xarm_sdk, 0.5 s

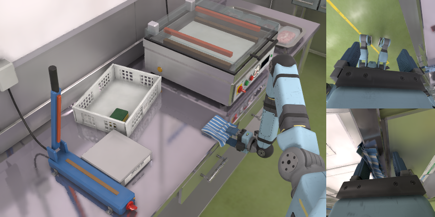R 115 -741 826, 71 -70 -11, -8 7 -99, 57. L 575 -13 1131, 0 0 -100, 0 -100 0, 94. Camera 609 420 2071, -11 -74 -66, -99 15 1
right.set_servo_cartesian([115.1, -740.7, 826.0, -96.1, -0.1, -134.8])
right.set_gripper_position(516)
left.set_servo_cartesian([575.3, -12.9, 1130.9, 180.0, 0.0, 0.0])
left.set_gripper_position(850)

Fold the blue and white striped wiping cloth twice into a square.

right.set_servo_cartesian([114.4, -740.0, 839.4, -94.8, 0.2, -134.8])
right.set_gripper_position(250)
left.set_servo_cartesian([575.3, -13.9, 1130.8, 180.0, 0.0, 0.0])
